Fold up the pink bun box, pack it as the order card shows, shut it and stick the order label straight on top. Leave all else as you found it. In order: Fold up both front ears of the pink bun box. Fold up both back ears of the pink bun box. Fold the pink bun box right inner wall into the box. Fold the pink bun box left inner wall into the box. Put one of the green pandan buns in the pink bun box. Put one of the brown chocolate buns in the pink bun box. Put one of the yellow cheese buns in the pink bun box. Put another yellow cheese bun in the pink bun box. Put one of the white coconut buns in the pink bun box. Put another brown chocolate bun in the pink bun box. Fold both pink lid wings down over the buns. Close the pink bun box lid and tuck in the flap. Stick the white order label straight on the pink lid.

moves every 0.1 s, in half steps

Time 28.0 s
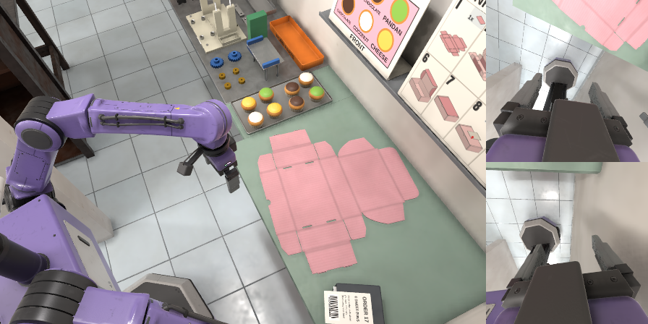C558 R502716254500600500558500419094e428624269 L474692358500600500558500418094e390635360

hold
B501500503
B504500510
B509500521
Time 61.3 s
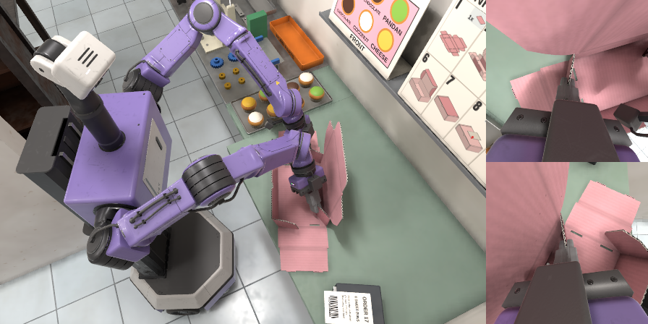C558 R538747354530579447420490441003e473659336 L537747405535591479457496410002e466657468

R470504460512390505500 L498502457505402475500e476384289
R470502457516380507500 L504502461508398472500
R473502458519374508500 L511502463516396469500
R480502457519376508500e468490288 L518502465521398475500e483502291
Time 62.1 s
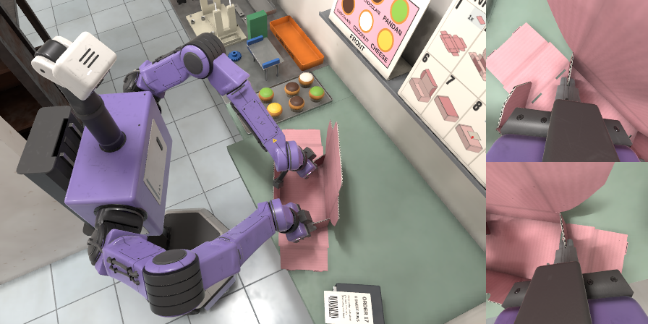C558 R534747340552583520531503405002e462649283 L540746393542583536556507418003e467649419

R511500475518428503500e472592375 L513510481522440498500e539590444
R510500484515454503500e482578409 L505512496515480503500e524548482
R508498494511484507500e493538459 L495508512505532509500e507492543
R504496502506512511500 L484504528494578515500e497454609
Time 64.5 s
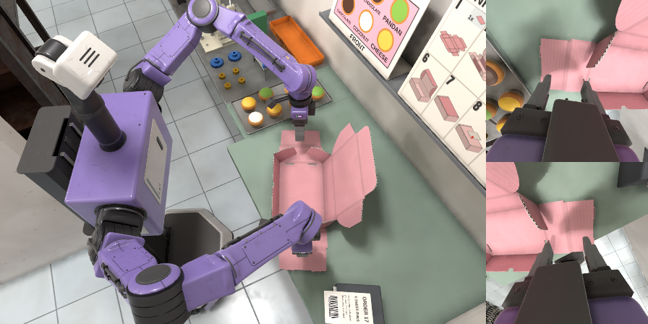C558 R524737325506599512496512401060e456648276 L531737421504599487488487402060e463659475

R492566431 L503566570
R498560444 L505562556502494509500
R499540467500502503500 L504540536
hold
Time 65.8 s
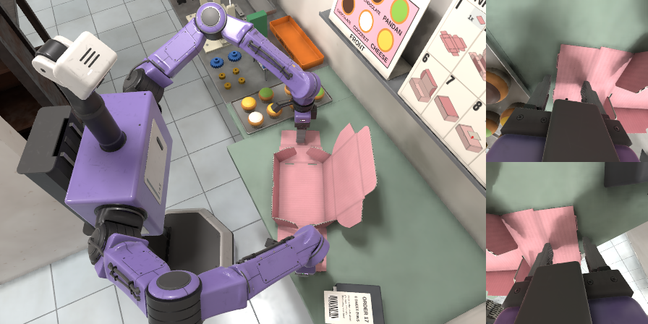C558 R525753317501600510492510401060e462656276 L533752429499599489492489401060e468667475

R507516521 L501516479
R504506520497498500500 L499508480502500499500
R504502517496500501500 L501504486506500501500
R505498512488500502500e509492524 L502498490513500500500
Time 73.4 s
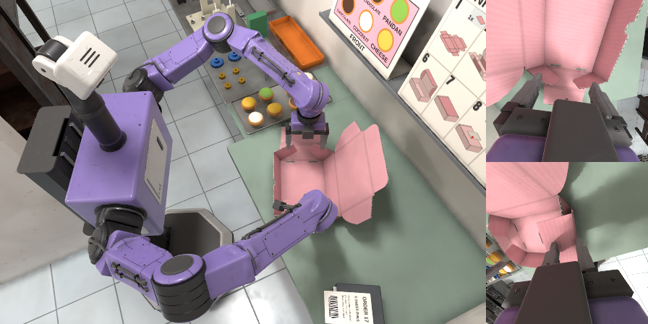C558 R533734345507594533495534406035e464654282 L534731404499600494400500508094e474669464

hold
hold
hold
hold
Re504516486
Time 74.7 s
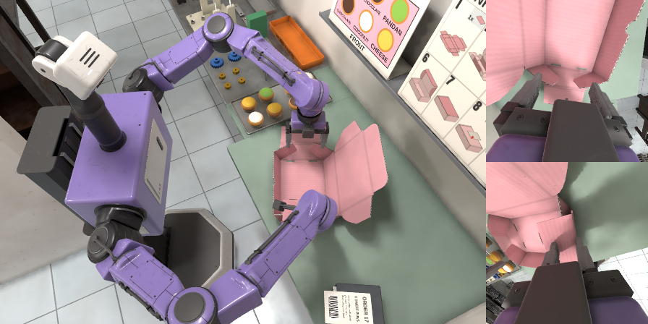C558 R533734345507594533495534406035e468673271 L534731404499600494400500508094e474669465

hold
hold
hold
hold
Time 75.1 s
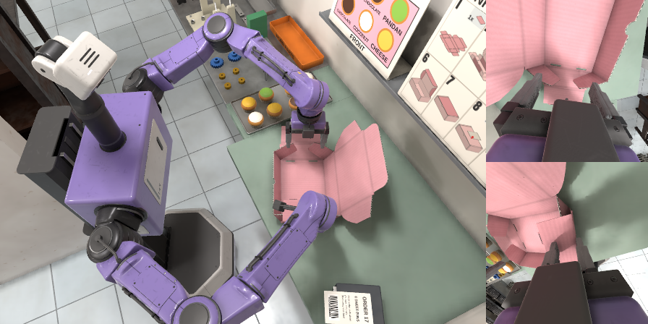C558 R533734345507594533495534406035e468679269 L534731404499600494400500508094e474669465

hold
L503522513500498500500
L505542525500496500500
L503548526500494500500
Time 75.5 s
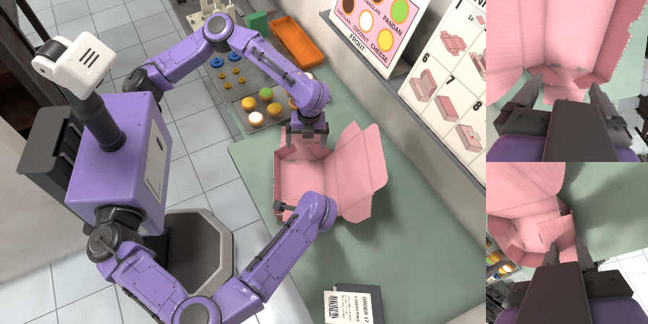C558 R533734345507594533495534406035e468679269 L534733405499600495400500507094e474670466

L501538517
L495524507
L491516502500500500492
R507504502500498500500 L490518498
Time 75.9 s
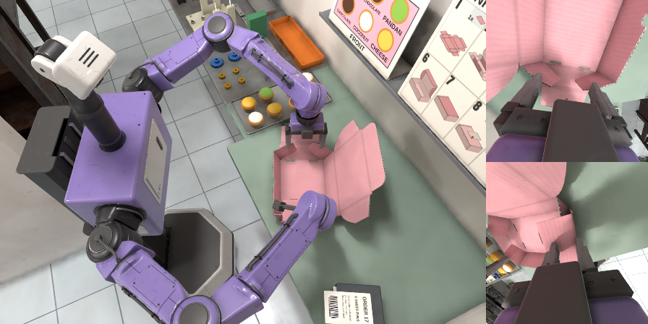C558 R533734345507594533495534406035e468679269 L534737407500600494400501505086e474671468

R514508507500494500507 L493518498501500502488
R514510517 L495520497
R513510525500496500508 L496518495501500502486
R509514526497500500500 L498520494
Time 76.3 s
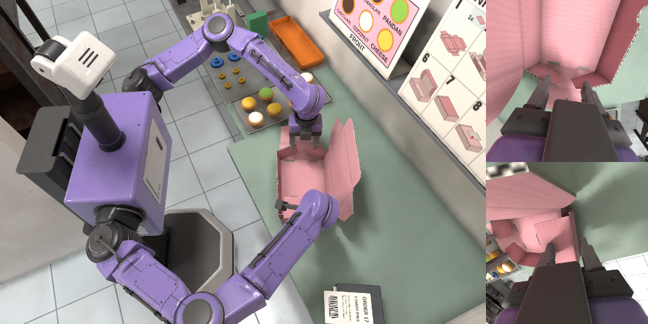C558 R534735347506594534497534406050e470680271 L533738407500600495400500505059e474671468

R507516521496500498510 L499516493498500501486
R505522512491502495500
R502526506484502487506
R501528504477504475500 L499508496
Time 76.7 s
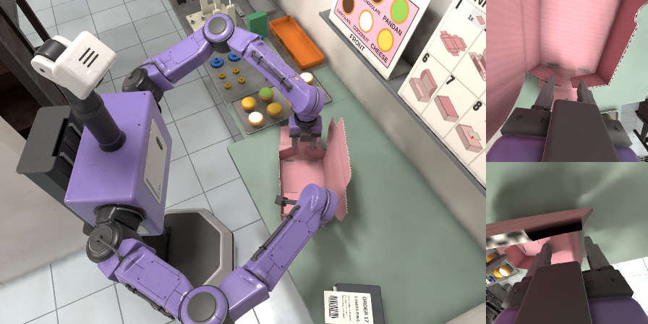C558 R535738350509595530498530405066e472679274 L533739407500600495400500505045e474672467

R501528504472504463492e499482506
R501528504466506453500e499476508
R501526504463508445481e503474516
R500524500463512442500
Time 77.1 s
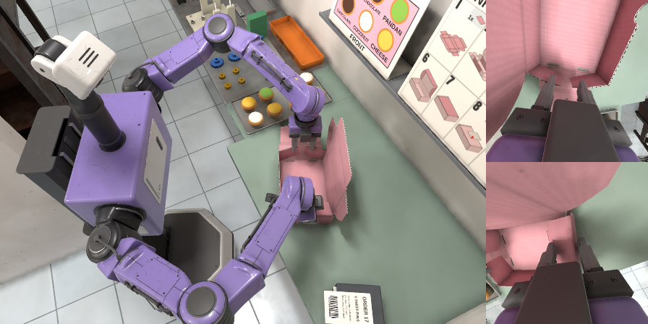C558 R535742350531594513499514401046e472676275 L533739406500600494400500505045e474672467

R502522496469512443489
R501522492478510451500
R501518489487506459490
R501516489494502471500
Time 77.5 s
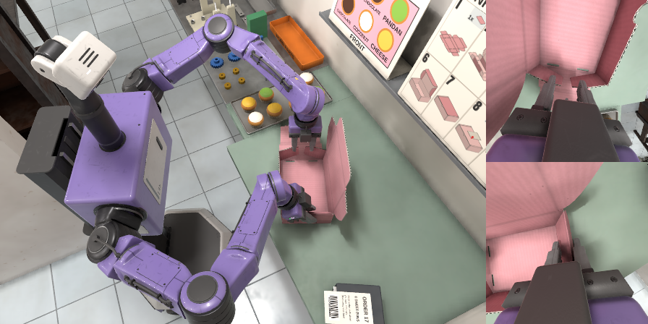C558 R535745349557582497495500400026e472672278 L533739406500600494400500505045e474672467

R502516490498500481490
R505518491498500488492
R508520494498502491490
R511528494497502490500
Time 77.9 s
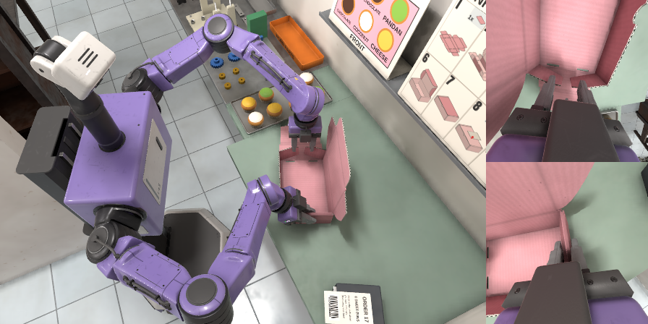C558 R535746348565576497496500400017e472673277 L533739406500600494400501505045e474672467

R512536495498502488500e510526502 L501506502501500502500
R516544497497504487500 L501496514507500502500
R516552497497504487500 L503488532510500502507e494492508
R514550499 L506496552510500502500e488496520
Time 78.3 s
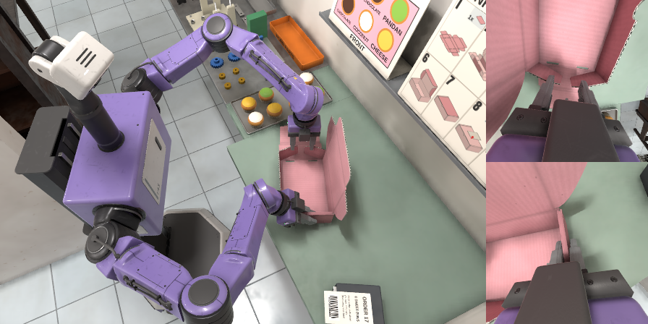C558 R535748348570571497496500400015e473675277 L532738408500600497400500505052e474671467

L508514563e485508533
L508544548e493522526
L508566516e505530509
L507564474e516526484
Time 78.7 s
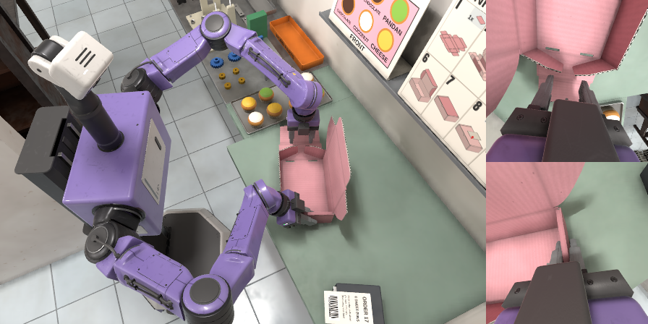C558 R536749348570571497495500400014e473676278 L532742415500600499400500505052e472674471

R510532500498500494514 L504546442e524514462
R509530495491500495500 L502526423e525506451
R509526492482500494497 L501514416500500500506
R510524490475502495500 L501508416
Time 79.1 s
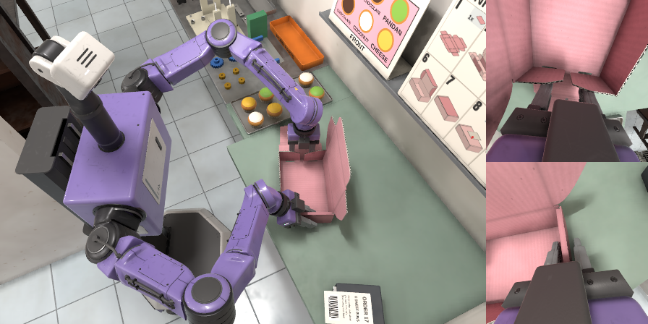C558 R535750348570572495496497400028e474676278 L532748406500600500400500505053e476675465

R510520487472502494500 L502504421500500500519
R510520490478502495500 L502504436
R509518492486504493500 L502504455500500500522
R512512498499504493500 L502504475
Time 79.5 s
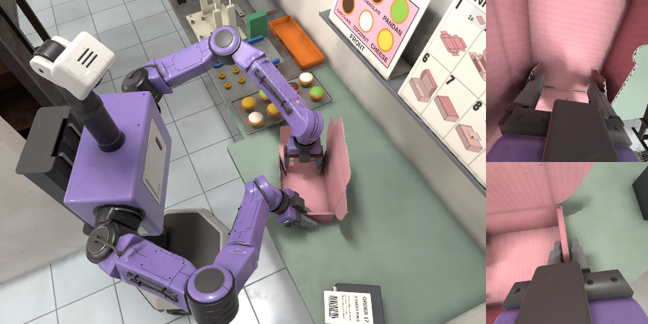C558 R535749347569571488497486401021e475674282 L531748395500600500400500505094e479675457

R511504501512504493500 L505502491
R511496504519504492500 L505500512
R511488507523504494500 L507494533498500501490e492500528
R508490504518502493500 L506482560500500500473e484496547
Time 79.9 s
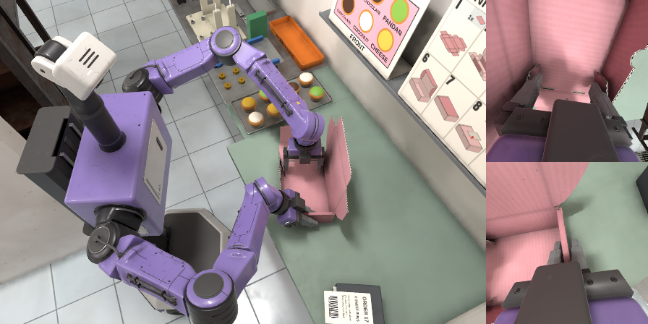C558 R536749348571571493496495400020e474675279 L532748395500600500400500505085e479674457

R503492503512502495492 L504468577498498501490e477490557
L504450593496484501490e468482568
L505438600493464504490e459476573
L506432604485434507480e451474576
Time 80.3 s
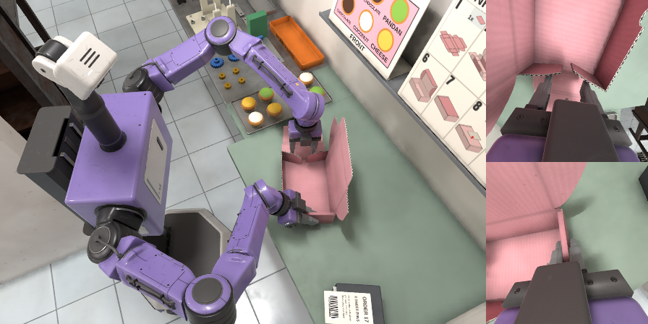C558 R537748348572570496495500400014e473675278 L533741408500600498400500498065e474672467

R500502500 L505438607480410511460e447476574
L504456608479394515473e446482570
R500502500 L504476606477386519485e448494566
L503492601477386522500e453502559
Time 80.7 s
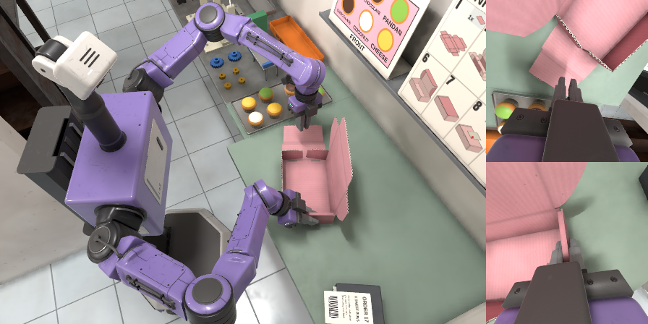C558 R537748348572570496495500400014e473675278 L533733425497599486415490449010e466669479

L507504593477386522490e456508554
L512520578477394522500e466516544
L520536562478404521500e477520532
L527554542477416519500e491528520
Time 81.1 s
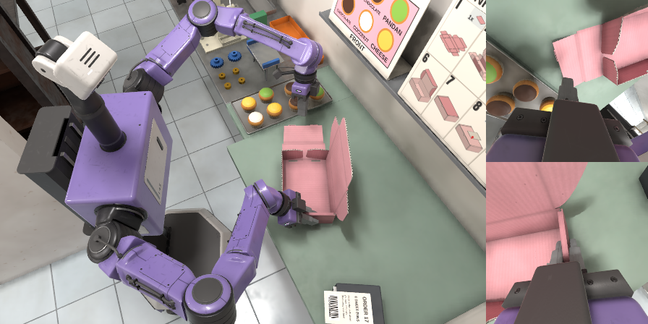C558 R537748348572570496495500400014e473675278 L535735438499596471460473412000e460671487

L530562527479426515500e503534513
L526550515485450510500e504528507
L514530507491472505500e503514503
Le501506502
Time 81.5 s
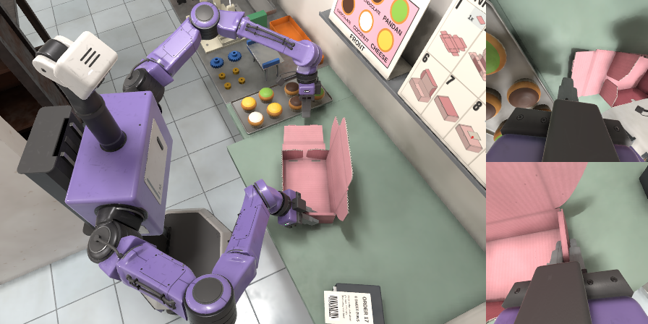C558 R537748348572570496495500400014e473675278 L539743442503593463492463408000e460675488

hold
hold
L500500500500500500500
L503510497
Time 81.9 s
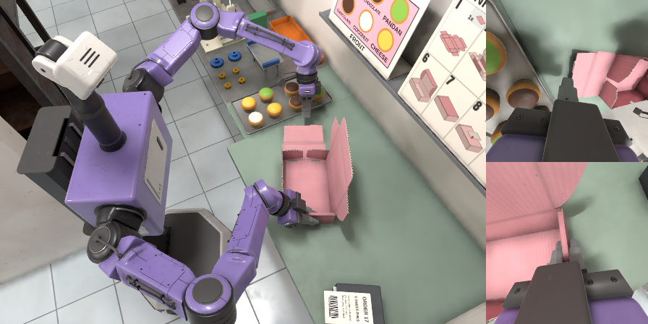C558 R537748348572570496495500400014e473675278 L539744442503592462493462408000e460675488

L506526495497500500500
L512544493496500501500
L515554493493500501500
L513546484
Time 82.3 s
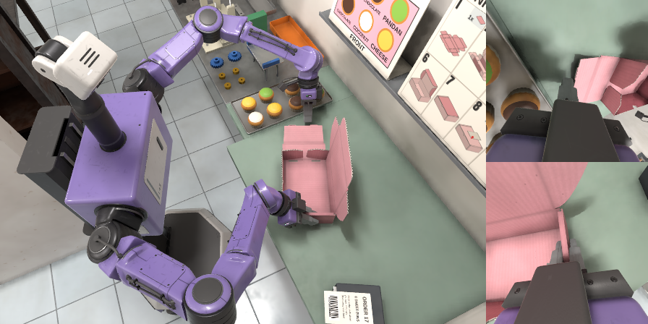C558 R537748348572570496495500400014e473675278 L541750441503591460493460409000e462678487

L507524471494500499500
L503498459493500501500
L500474456490500500500
L497462453487500500500
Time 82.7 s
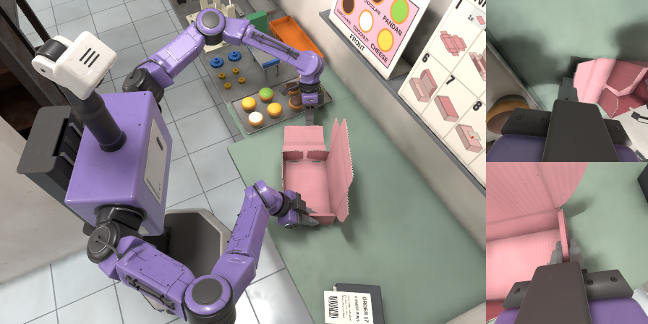C558 R537748347572570496495500400014e473675277 L542749436503590456494457410000e464679485

L497462446487502500500
L498472450490502500500
L497484453
R500500503 L498502463
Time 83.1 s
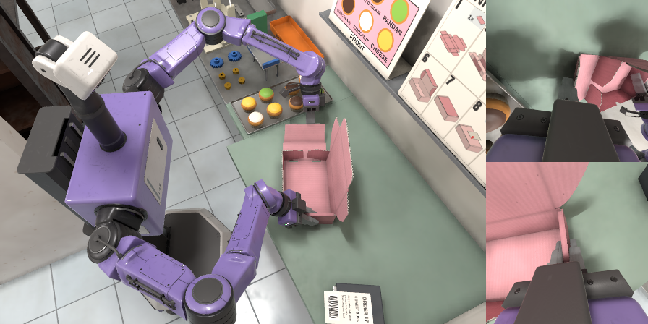C558 R537748348572570496495500400014e473675278 L541745428502588452493452413000e464677484

L498522473500500500500e509510492
L499526483506500501500e511510491
L497516487510500500500
L497496484516500500500
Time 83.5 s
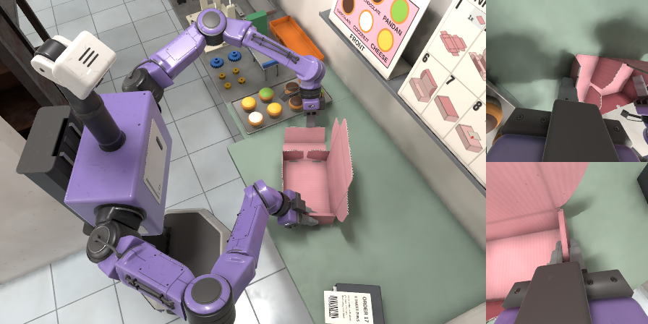C558 R537748347572570496494500400014e473675277 L542747426503589455494455411000e465678483

L497478477518500500500
L496460467517500502500
L496444457514500501500
L495442447511500501500
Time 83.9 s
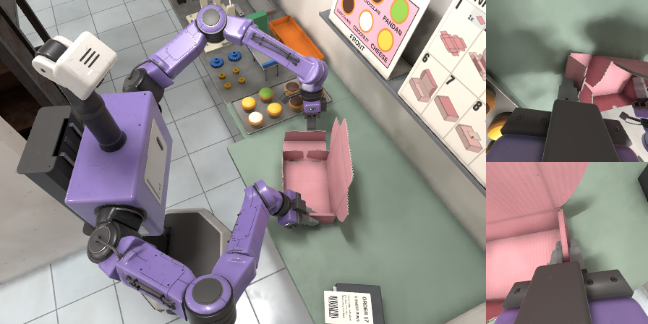C558 R537748348572570496495500400014e473675278 L541741421503593463494464407000e467672479

L497448440
L497456433
L497466427
L497478430e515488467
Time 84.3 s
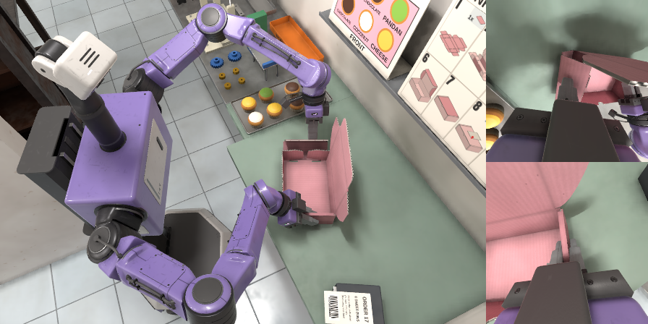C558 R537748348572569496494500400014e473675278 L540734411503594466494466406000e468666473

L499490439
L497502453500500500535
L499510467
L501510479
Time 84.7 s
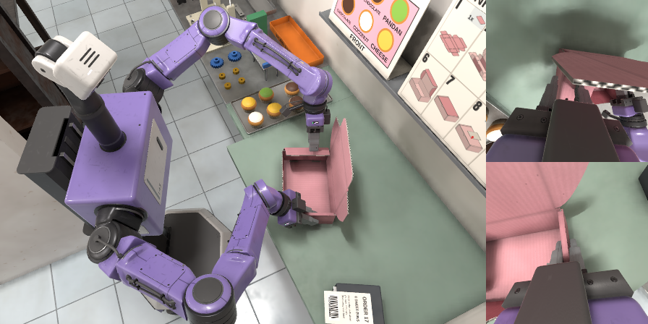C558 R537748348572569496495500400014e473675278 L540734403503594466494466406035e471666469

L500508490
hold
hold
hold
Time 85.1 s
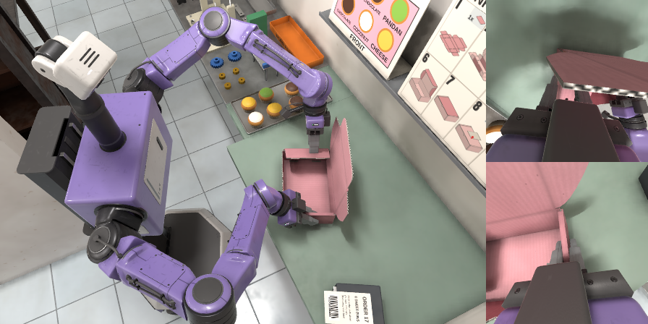C558 R537748348572569496495500400014e473675278 L540734402503594465494466406035e471666468

hold
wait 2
L502512496502500499500
L502522493504502499525
L502530490509500492500
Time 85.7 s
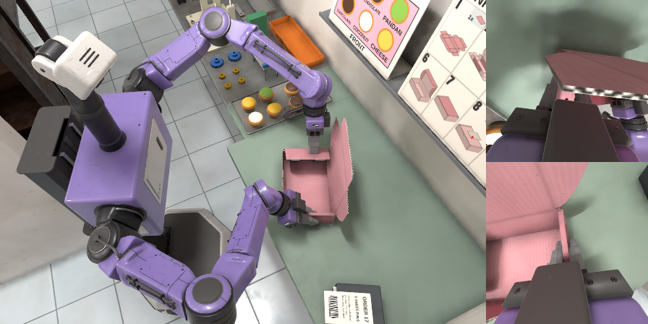C558 R537748348572569496495500400014e473675278 L540735402503594466493466406037e472666468

L502534493514500486529
L501530492520498473500
L499528493525496461492e484458487
L499526496530492449500e478438474
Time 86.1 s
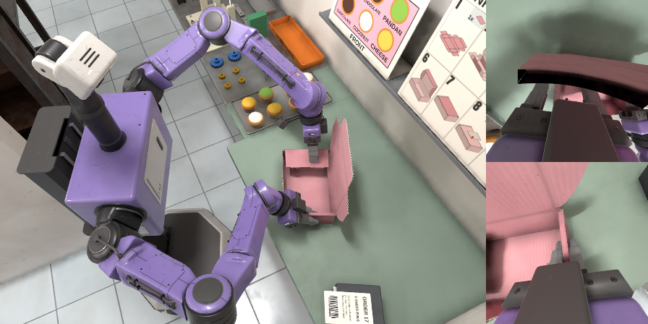C558 R537748348572569496495500400014e473675278 L541740401514596475491476403066e471663466

L500524497531490441479
L500522500530488439500
L498522504526488440468e472414404
L498520510518492449500
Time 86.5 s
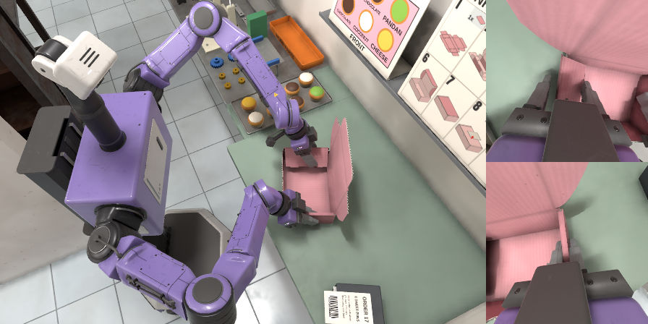C558 R537748348572569496495500400014e473675278 L541744400546589492493495400046e467650456

L498518517510496458479
L501514514503500472500
L502514512499500480492
L505512509500500487500
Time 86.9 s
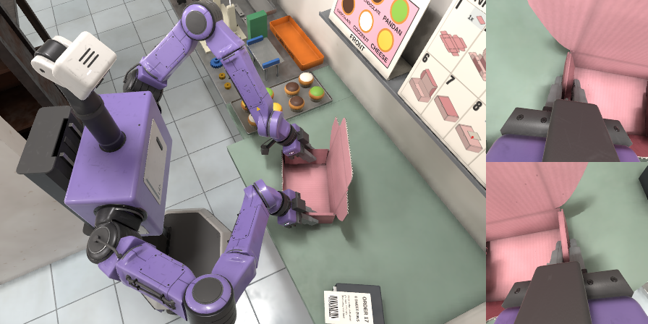C558 R537748348572569496495500400014e473675278 L541746402562578495494499400021e465645449

L508514509501498489490
L509522508501498489500
L512530505503498487500
L514540504501498486500
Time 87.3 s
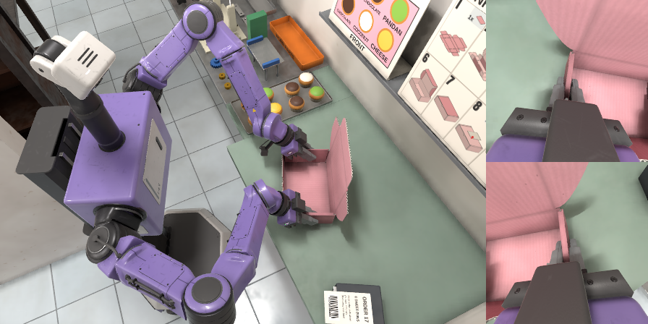C558 R536748348572569496495500400014e473675278 L541746403567574495494499400014e466647451

L514548504501498486500
L513546503
L510536502
hold
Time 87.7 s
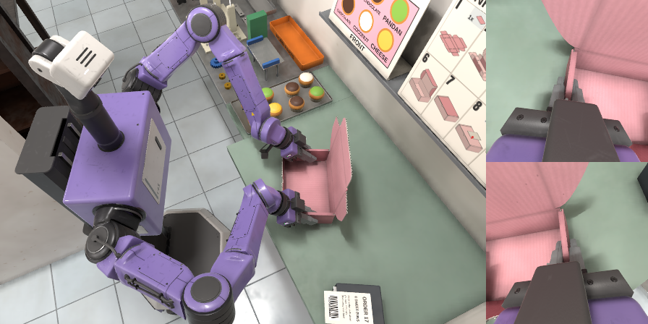C558 R536748348572569496494500400014e473675278 L541749403570571495494499400014e468650451

hold
hold
L510528502502498493514
L509528505509498492500e514516486
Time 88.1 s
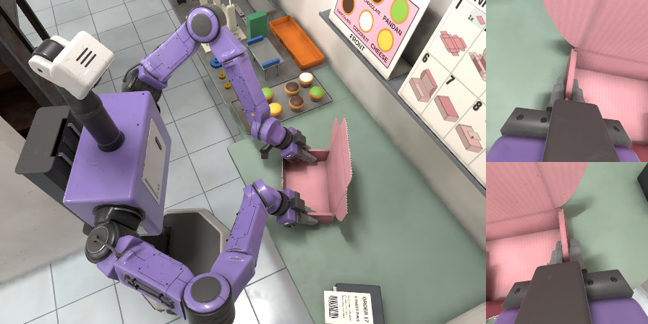C558 R536748348572569496494500400014e473675278 L541749403570571495494500400027e468650451

L510526510518498493493e513510469
L510522512525500492500e511506457
L510520512526500491500
L510520510521500491500
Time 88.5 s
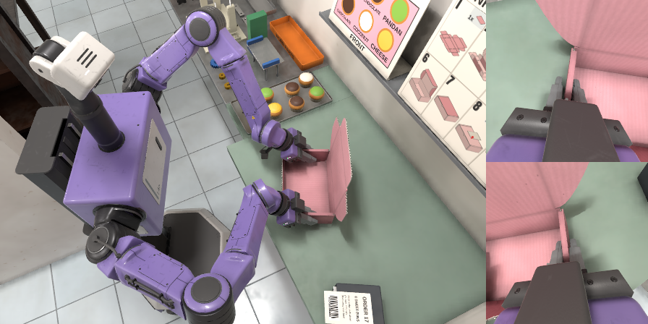C558 R536748348572569496494500400014e473675278 L541750404569572502493509401020e468648445

hold
hold
hold
L509520505504496492500
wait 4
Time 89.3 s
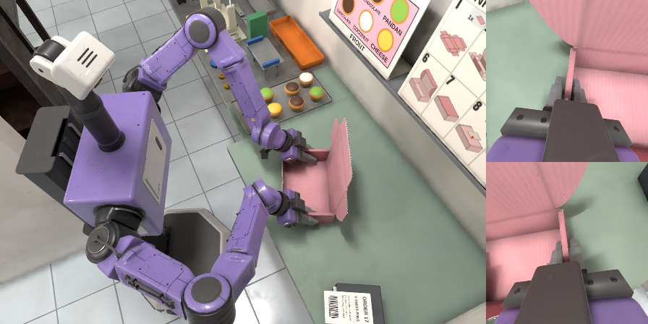C558 R536748348572569496494500400014e473675278 L541750404570571505492514401021e468648443

L508516506502496493515
L497492505497496500500
L483464504492496509500
L470434501487496516500
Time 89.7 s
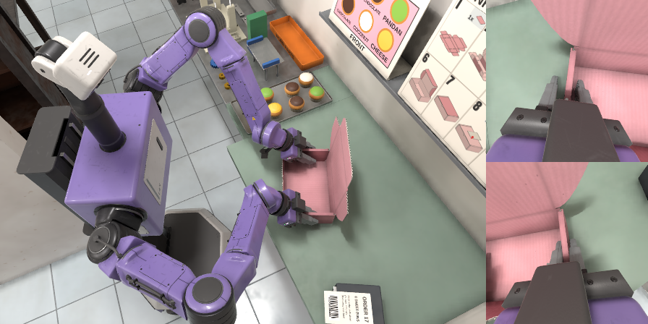C558 R537748348572569496495500400014e473675278 L541749405568573505493512401036e466646444

L459412500485496520500
R493500504500498500500 L448412506484496521500e432450559
R488500507500494500500 L437424518483494524500
R483500511500492500500 L424442540488492523500
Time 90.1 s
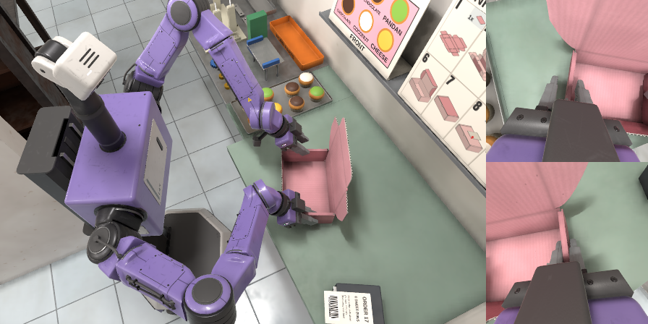C558 R536748348572569497496500400014e473675278 L533736406559581500495504400036e456638452

R482500512500490500500 L409460562491488523514
R479500512500490500500 L400476583497486521500e419484587
R480500511 L400486598500484518519e413494592
L408494612500484516500e410504595
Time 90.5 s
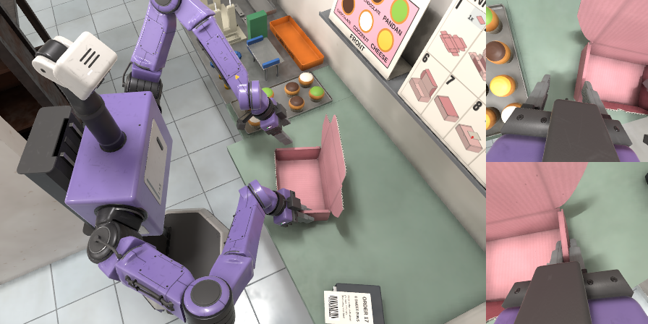C558 R533748350572569500501500400014e472675277 L519730418550587501502500400067e443635466

R493498504498498501522 L419498619500486513500e406514596
R491482502498498507500 L436500615499488511500e415532598
R483464501499500514500 L452502605499490508500e430578625
R478448502500500518500 L462502596499490506500e442644656
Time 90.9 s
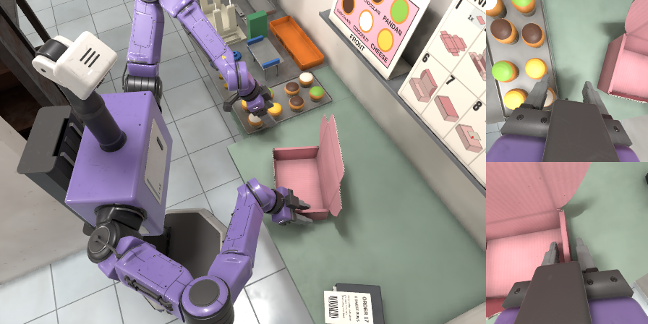C558 R531746351570571501502499400036e472673276 L508730436545589503509499400067e429639482

R476442499501500523500 L470504595e448712667
R476442496502500524500 L478504599501492502500
R475440492503500526500e472474476 L480506602501492502500
R474434478510496534500e460486458 L484508609503490500500e445780553
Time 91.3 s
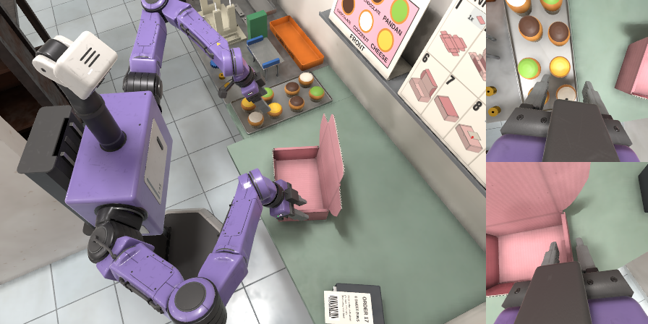C558 R528737350561579501502500400036e468668274 L504730451544590504512499401067e421675507

R471426459518494544500e446498438 L485510616503490500500e442740514
R468420436529490554500 L496522615503490500500e445662493
R467414419538486562504 L509530602504490502500e455578493
R465410407545484567500 L514528571e475518498
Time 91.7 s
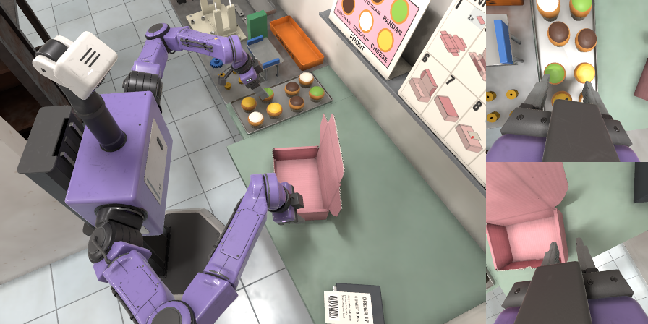C558 R523725342538591514504513401040e458669263 L503733467544590506516499401067e412707509

R468408405548484567500 L512518539e490496500
R475428425539486553500 L507508518501498502500e494492502
R484454456
hold
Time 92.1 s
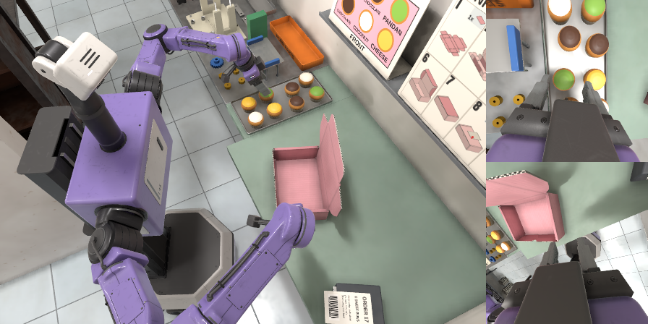C558 R519713329508593536504535407040e451672256 L505735472543590508518500402067e411706509

R496494495504498505500
hold
hold
R502500499
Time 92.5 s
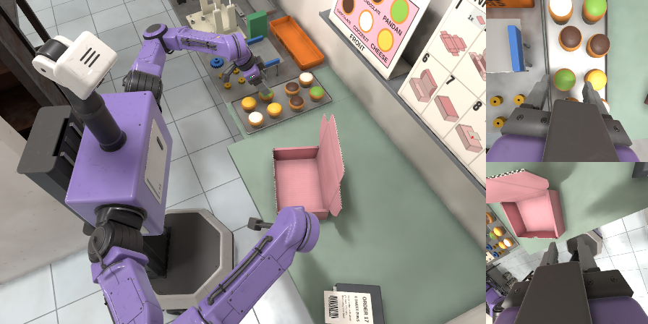C558 R518712329506593537504537407040e451672256 L505735472543590508518500402067e411706509

hold
hold
L505528503e496494501
L512554505e496492501
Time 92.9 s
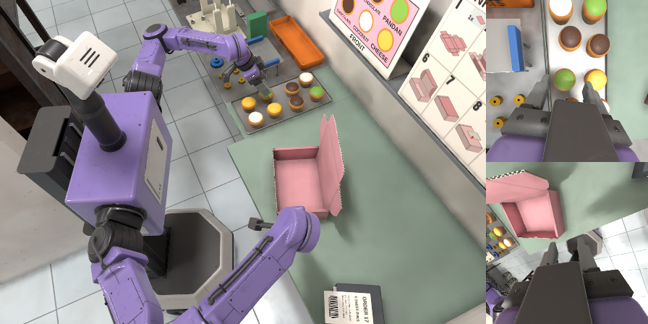C558 R518712329506593537504537407040e451672256 L505735472543590508518500402067e411706509

L515568506
L515564506
L512556505
L508550504
